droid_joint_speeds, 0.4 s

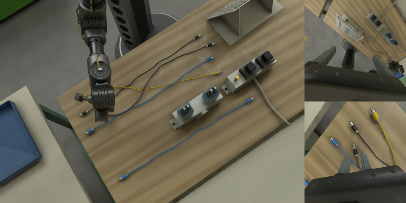R joints -13 10 53 102 0 -102 99, 162 -625 46, -22 -18 -96, -50 86 -5, 28. L joints 147 -3 -122 93 -49 55 -169, 457 0 571, 0 0 -100, 0 -100 0, 110. Torso joints 941. Base. Camera 535 -691 1111, -19 18 -96, 87 48 -8

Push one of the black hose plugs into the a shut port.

[0.08, 0.01, 0.06, -0.12, 0.00, -0.03, -0.09, 0.74, 0.00, 0.00, 0.00, 0.00, 0.00, 0.00, 0.00, 0.00, 0.000, 0.000, 0.000, 0.000]
